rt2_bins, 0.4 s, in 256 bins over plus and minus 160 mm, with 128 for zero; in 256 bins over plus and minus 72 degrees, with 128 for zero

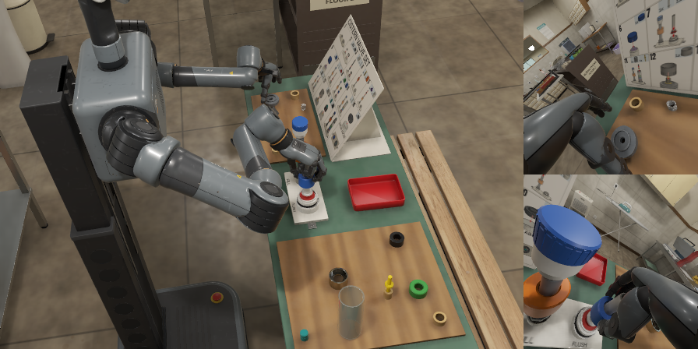R 479 -8 133, 0 0 -100, 93 -36 -1, 38, tips 17 19 123, 26 74 125, 6 72 124, -13 42 57. L 449 501 58, 0 0 -100, -52 -86 0, 96, tips 17 13 122, 29 -106 123, 6 -107 124, -13 -41 67. Base. Camera 283 -1166 1310, 4 71 -70, 99 -14 -8

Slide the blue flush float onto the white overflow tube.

0 127 128 110 128 128 128 193 128 128 128 128 128 128 128 128 128 128 128 128 128 128 128 128 128 128 0 128 128 128 128 128 128 128 128 128 128 128 128 128 128 128
